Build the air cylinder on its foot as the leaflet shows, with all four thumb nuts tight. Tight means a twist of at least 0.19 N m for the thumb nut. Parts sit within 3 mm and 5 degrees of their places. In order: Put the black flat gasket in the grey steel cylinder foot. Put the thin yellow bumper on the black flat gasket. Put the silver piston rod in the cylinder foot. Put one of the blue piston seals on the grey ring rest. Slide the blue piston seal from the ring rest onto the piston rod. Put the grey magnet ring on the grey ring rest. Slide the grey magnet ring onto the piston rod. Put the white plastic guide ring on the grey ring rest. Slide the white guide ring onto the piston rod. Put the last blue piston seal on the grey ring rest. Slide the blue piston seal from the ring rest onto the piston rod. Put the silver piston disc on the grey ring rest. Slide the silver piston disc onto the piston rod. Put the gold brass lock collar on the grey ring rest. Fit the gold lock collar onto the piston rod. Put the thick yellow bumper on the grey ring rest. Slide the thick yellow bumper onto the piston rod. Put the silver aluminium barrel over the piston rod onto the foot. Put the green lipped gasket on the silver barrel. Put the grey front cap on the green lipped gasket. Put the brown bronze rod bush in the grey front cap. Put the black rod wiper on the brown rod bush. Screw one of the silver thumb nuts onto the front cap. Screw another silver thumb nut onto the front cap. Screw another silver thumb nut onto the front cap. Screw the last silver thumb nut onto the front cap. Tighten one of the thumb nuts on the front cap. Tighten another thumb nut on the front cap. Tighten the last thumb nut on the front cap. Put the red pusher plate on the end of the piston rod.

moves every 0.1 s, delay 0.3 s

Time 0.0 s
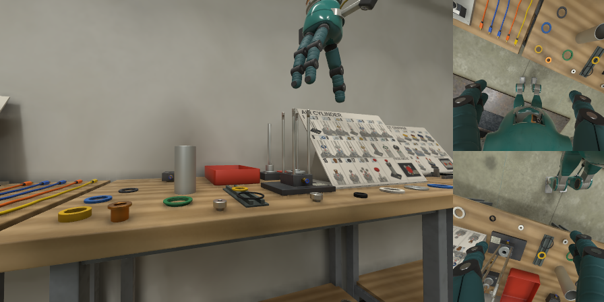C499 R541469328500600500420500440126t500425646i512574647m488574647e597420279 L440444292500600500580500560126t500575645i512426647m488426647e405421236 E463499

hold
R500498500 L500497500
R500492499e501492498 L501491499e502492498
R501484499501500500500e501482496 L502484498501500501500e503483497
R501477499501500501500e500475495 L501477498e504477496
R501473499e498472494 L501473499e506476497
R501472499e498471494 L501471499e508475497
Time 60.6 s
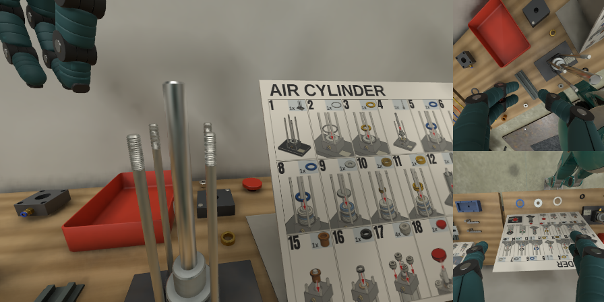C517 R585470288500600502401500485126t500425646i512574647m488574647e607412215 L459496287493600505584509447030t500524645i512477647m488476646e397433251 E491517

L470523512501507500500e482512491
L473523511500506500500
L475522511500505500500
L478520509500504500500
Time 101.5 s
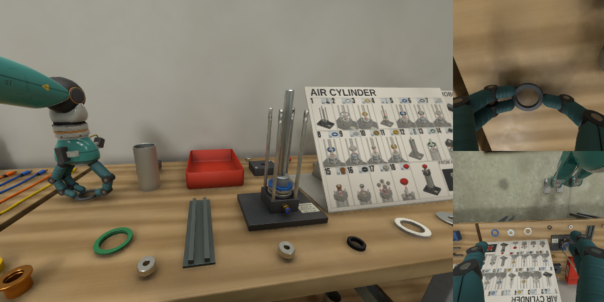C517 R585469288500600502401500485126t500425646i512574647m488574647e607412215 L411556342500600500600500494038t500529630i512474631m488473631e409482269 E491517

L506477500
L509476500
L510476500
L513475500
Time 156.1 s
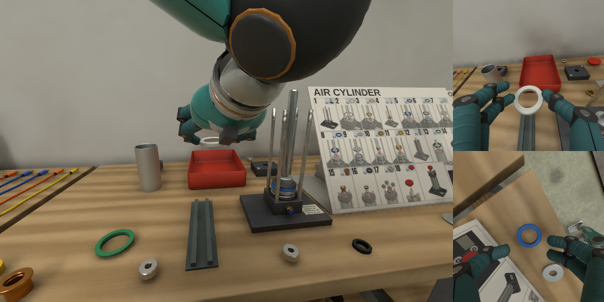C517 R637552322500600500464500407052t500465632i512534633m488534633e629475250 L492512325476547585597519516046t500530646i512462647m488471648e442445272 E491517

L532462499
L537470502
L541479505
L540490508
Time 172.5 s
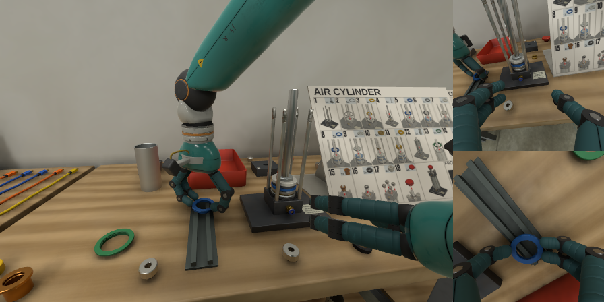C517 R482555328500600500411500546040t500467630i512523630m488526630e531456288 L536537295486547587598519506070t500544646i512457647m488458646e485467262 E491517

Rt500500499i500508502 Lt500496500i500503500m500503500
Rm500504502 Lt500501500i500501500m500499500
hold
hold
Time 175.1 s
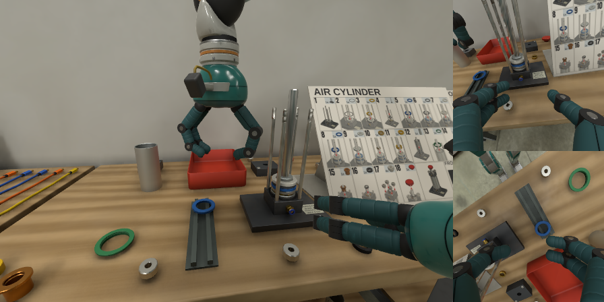C517 R496522320500600501405500532049t500466631i512533632m488532632e550426280 L536537295486547587598519505060t500539645i512462646m488462646e485467262 E491517

R542486487499491499500
R546489488499490499500
R550492490500489500500
R553497492500489500500 L495499503
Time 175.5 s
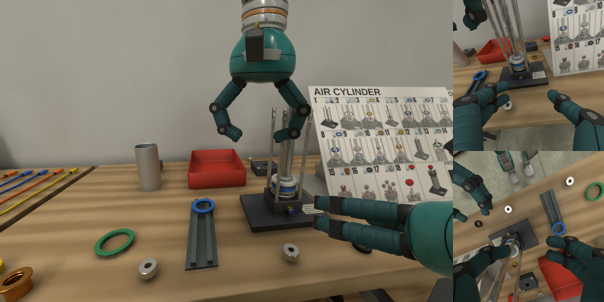C517 R512515314499600501402499520049t500466631i512533632m488532632e568419274 L536537295486547587598519505060t500539645i512462646m488462646e485467263 E491517

R556501493499489499500e554513484 L488497508
R555504495499489499500e558526486 L481496514
R553507499500489499500e554531485 L475497518
R553511501500489499500e545528483 L471499520
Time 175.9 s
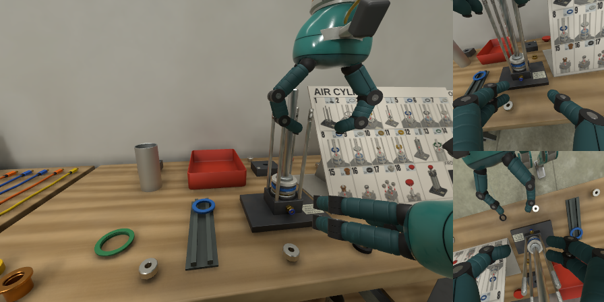C517 R535512309499600501400499503049t500466631i512533632m488533632e590420267 L535536296486547587598519505060t500539645i512462646m488462646e483466264 E491517

R553511501500489500500e540526479 L469498520
R553515502499489500500 L466501520
R552514505500489499500 L463500523
R549517507500489499500 L460502525
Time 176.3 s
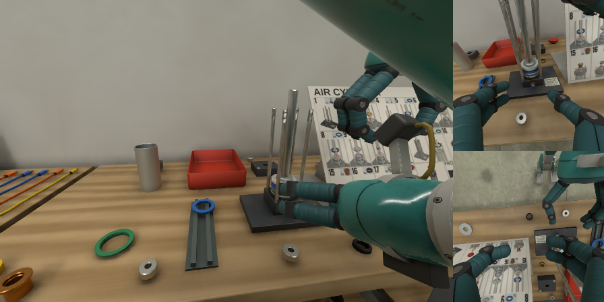C517 R558515309500600501401500486049t500466631i512533632m488533632e611433259 L524535304486547587598519505060t500539645i512462646m488462646e472462269 E491517

R547521508500489500500 L459504524
R545524509500490500500 L461506522
R544525509501490499500 L463507520
R541526509501491499500 L466508518
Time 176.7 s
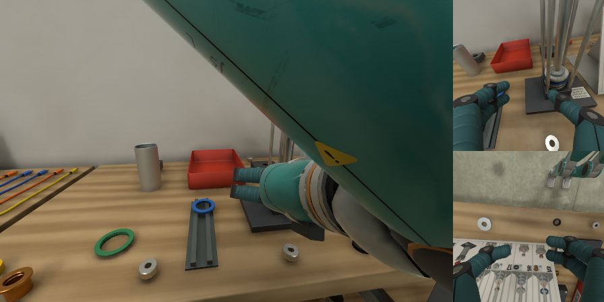C517 R580523311499600500405499470049t500466631i512533632m488533632e621441252 L507536314486547587598519505060t500539645i512462646m488462646e458459273 E491517

R538528510500492500500 L468509514
R534529510500493500500 L472510512
R529528509500494499500 L477511510
R523526507501495499500 L485514508
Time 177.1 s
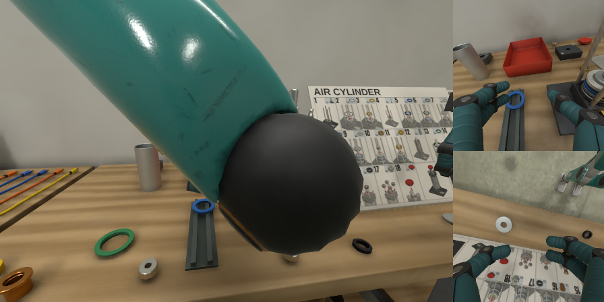C517 R599534315500600500410500457049t500466631i512533632m488533632e623446251 L492539322486547587598519505060t500539645i512462646m488462646e446459275 E491517

R517525505501495500500 L492516505
R511523503500496500500 L497513502
R505521501
R501514501
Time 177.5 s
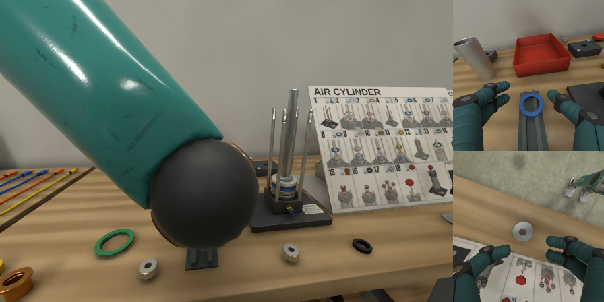C517 R611546318500600500414500449049t500466631i512533632m488533632e623451255 L483545326486547587598519505060t500539645i512462646m488462646e441462275 E491517

R500506500
L500500500
hold
hold
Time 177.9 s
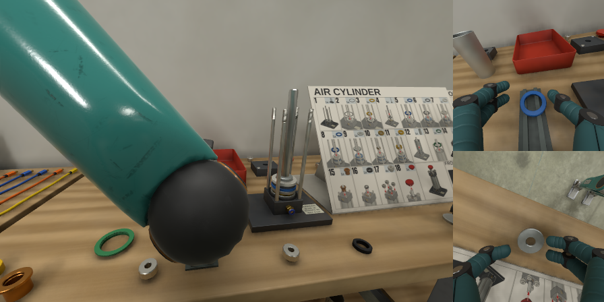C517 R613553319500600500415500447049t500466631i512533632m488533632e622453258 L483547327486547587598519506060t500539645i512462646m488462646e441463276 E491517

L500503500
L501506501
L502509502
L503509502
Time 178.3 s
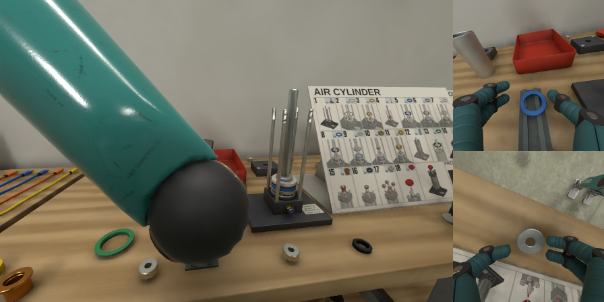C517 R613553319500600500415500447049t500466631i512533632m488533632e622453258 L483547327486547587598519506060t500539645i512462646m488462646e441464276 E491517

L502508501
L500506501
L500506500
L500505500
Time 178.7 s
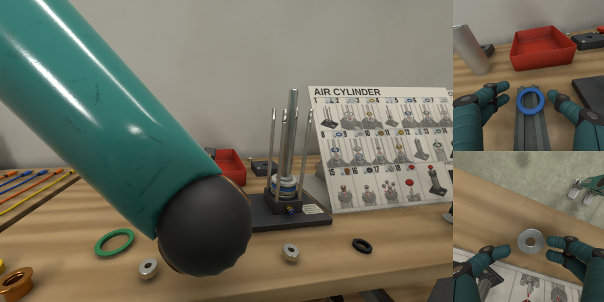C517 R613553319500600500415500447049t500466631i512533632m488533632e622453258 L484551327486547587598519506060t500539645i512462646m488462646e442467276 E491517

L500504500
hold
hold
Lt500498500m500501500
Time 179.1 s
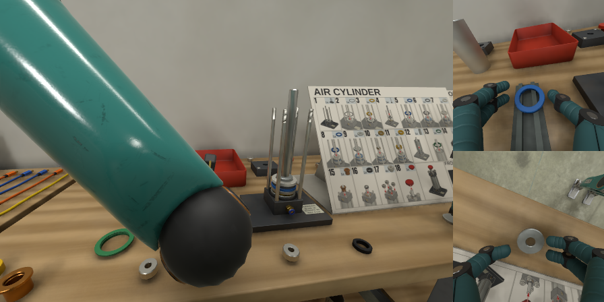C517 R613553319500600500415500447049t500466631i512533632m488533632e622453258 L483553327486547587598519506060t500539645i512462646m488462646e443469276 E491517

Lt500491500m500508501
hold
Lt500494500m500508501
Lm500509500
Lm500509500
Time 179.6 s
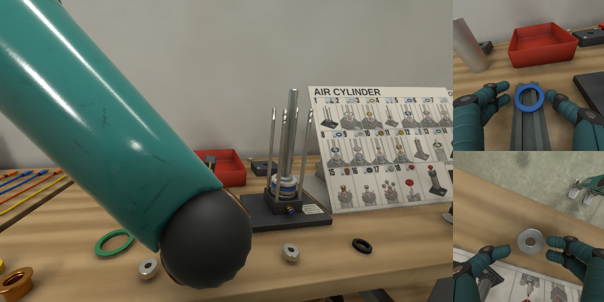C517 R613553319500600500415500447049t500466631i512533632m488533632e622453258 L484553327486547587598519505051t500533645i512462646m488467647e443469276 E491517

Lt500498500m500509499
Lt500496500m500510499
Lt500494500m500510499
Lt500492499
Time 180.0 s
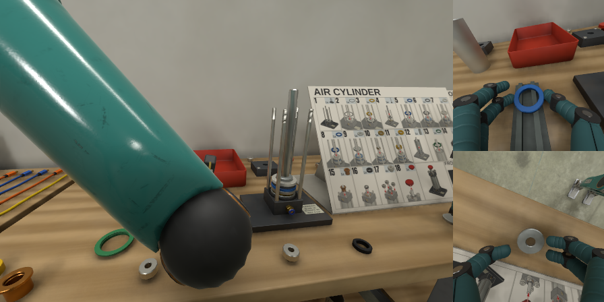C517 R613553319500600500415500447049t500466631i512533632m488533632e622453258 L483553327486547587598519506049t500533646i512462646m488472648e443469276 E491517

Lt500490498
hold
hold
L500495501
L500490502
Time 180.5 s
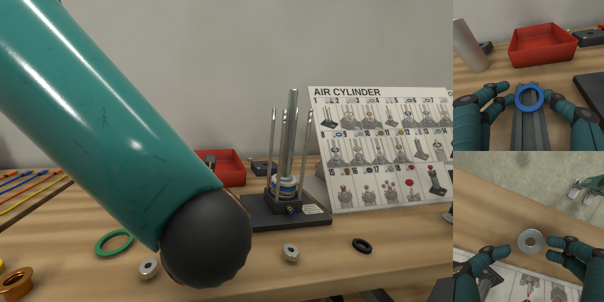C517 R613553319500600500415500447049t500466631i512533632m488533632e622453258 L484553327486547587598519505047t500532646i512462646m488472649e443469276 E491517

L500486502e501487499
L500485500
L500482500
R500500500500499500500 L500481500500499500500
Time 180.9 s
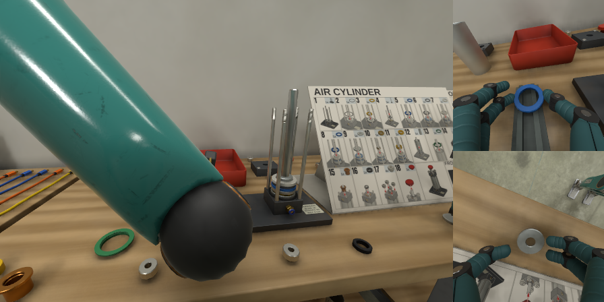C517 R613553319500600500415500447049t500466631i512533632m488533632e622453258 L484550328486547587598519506047t500531646i512462646m488471649e442466276 E491517

L502479500
L503478500500499501500
L504475500500499501500
L506473500500498500500
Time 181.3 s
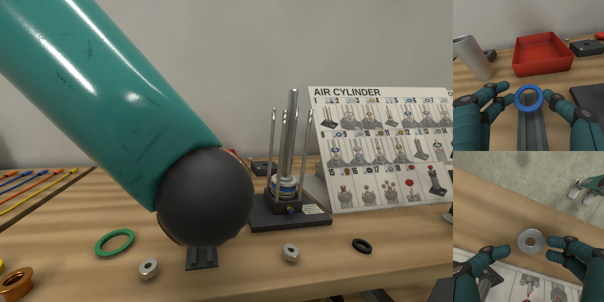C517 R613553319500600500416500446049t500466631i512533632m488533632e622453258 L484543328486547587598519506047t500531646i512462646m488471649e441459275 E491517

L508470500
L509469500500499500500
L510467500500499500500e505476493
L512465501500498500500
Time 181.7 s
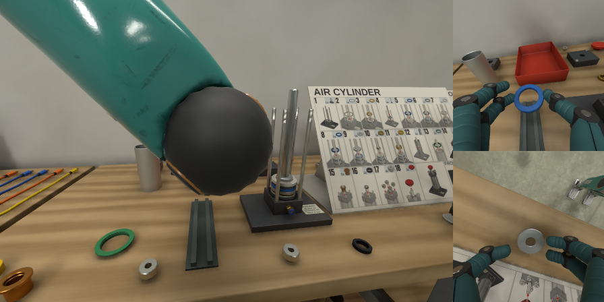C517 R613553319500600500416500446049t500466631i512533632m488533632e622453257 L486531328483547587598519508047t500531646i512462646m488471649e441451273 E491517

L516463501500498500500
L518463500500498500500
L521460499500498500500
L524459500500498500500
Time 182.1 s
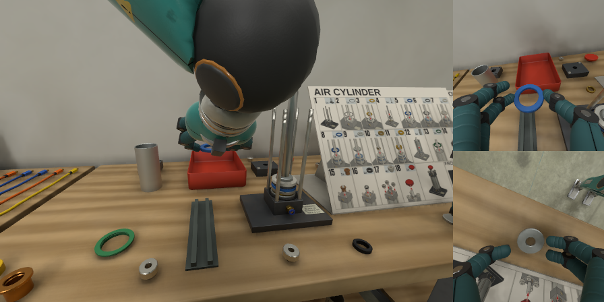C517 R613553319500600500416500446049t500466631i512533632m488533632e622453258 L491517328482547586598519510047t500531646i512462646m488471649e444441270 E491517

L529459500500498500500
L534461500500498500500
L538469499500498500500
L540479499501498500500
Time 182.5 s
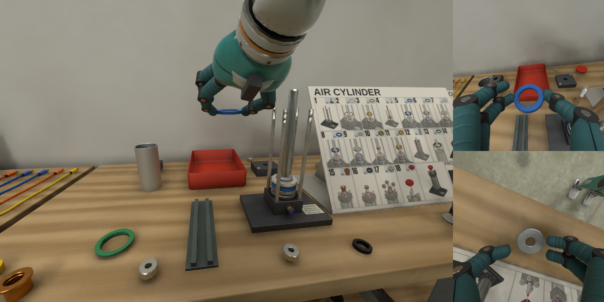C517 R613553319500600500416500446049t500466631i512533632m488533632e622453258 L500499328479547586597519513047t500531646i512462646m488471649e450433266 E491517

L539490500501498500500
L535500501
L525513500
L513522500500500500500
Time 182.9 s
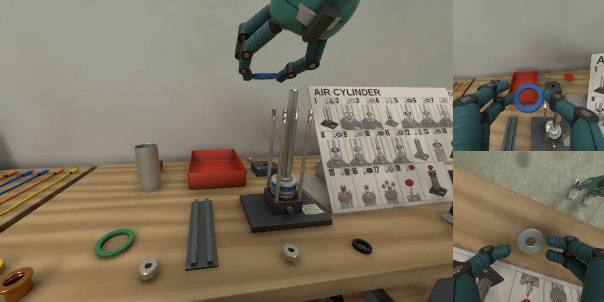C517 R613553319500600500416500446049t500466631i512533632m488533632e622453258 L517487327476547585597519516047t500531646i512462646m488471649e465433263 E491517

L504523500
L499519501
L499512500
hold
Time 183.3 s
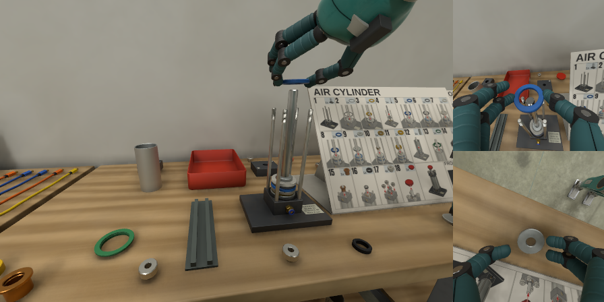C517 R613553319500600500416500446049t500466631i512533632m488533632e622453258 L526494328475547585597520517047t500531646i512462646m488471649e472440263 E491517

hold
hold
L500502500499500500500
L500503500498500500500
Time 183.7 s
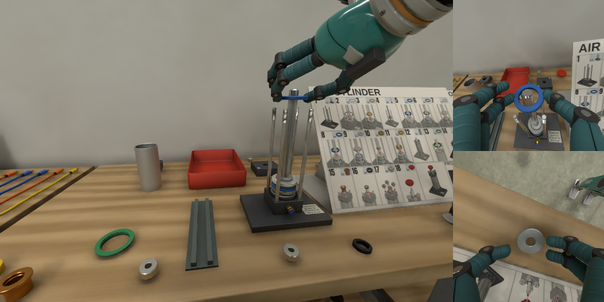C517 R613553319500600500416500446049t500466631i512533632m488533632e622453257 L526498328476547585597519517047t500531646i512462646m488471649e473441263 E491517

L500504500
L500505500499500500500
L500510499
L499514499
L500518499
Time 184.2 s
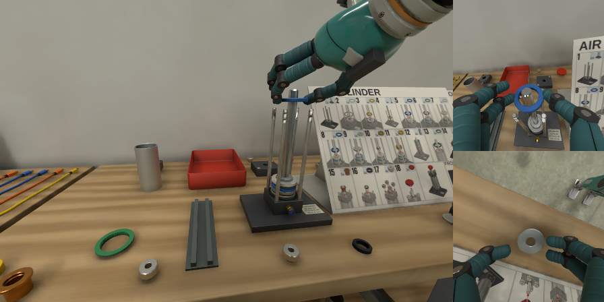C517 R613553319500600500416500446049t500466631i512533632m488533632e622453257 L526499328476548584597520517047t500531646i512462646m488471649e473442264 E491517

L501522500
L501527500
L501529500
L500530500
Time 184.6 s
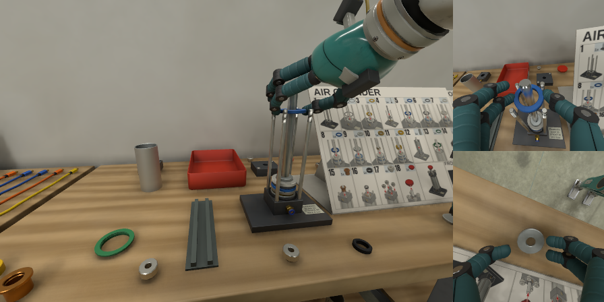C517 R613553319500600500416500446049t500466631i512533632m488533632e622453258 L526506327476549584597520517047t500531646i512462646m488471649e474446265 E491517

L500530500
L500528499
L500524499
L500520500
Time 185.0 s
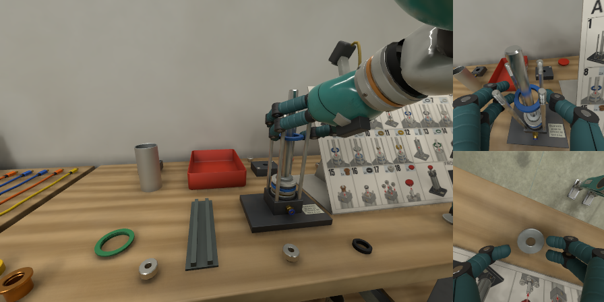C517 R613553319500600500416500446049t500466631i512533632m488533632e622453258 L526518327475549584597520517047t500531646i512462646m488471649e476455266 E491517

L500517500
L500514500
L499512500
L500507500
